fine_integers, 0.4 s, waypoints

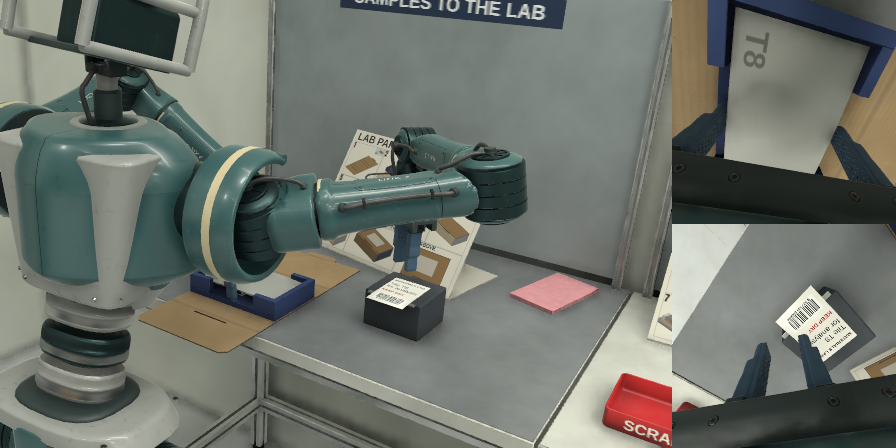R 421 -303 166, 0 0 -100, 64 77 0, 32. L 436 33 35, 13 -2 -99, 99 -8 13, 110. Base. Camera -711 -726 665, 84 42 -34, 46 -88 6
42134,-30279,16631,-10666,-29507,-51,3246,43605,3295,3491,22307,20667,1253,10967,0,0,0

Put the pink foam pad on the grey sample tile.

42146,-30277,16615,-10667,-29507,-51,3245,43257,3340,6099,22282,20660,1273,11000,-25,-10,1
